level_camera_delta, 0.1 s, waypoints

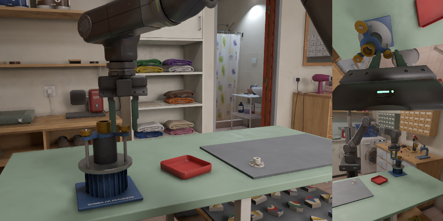R -103 141 661, 1 100 -1, 97 0 26, 39. Camera 318, 0 16 99, 100 1 0

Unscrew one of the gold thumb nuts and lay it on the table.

R500500500501550500501
